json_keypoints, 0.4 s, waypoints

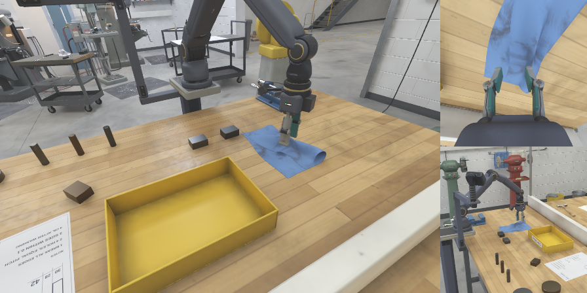R 586 87 68, 0 0 -100, -40 92 0, 44. Camera 959 -302 386, -75 35 -56, 45 89 -5
{"arm": {"points": [586.4, 86.9, 187.6, 598.9, 57.3, 67.6, 573.4, 116.2, 67.6]}}

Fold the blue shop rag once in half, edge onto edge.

{"arm": {"points": [633.3, 90.7, 183.2, 658.1, 70.3, 63.2, 609.1, 111.7, 63.2]}}
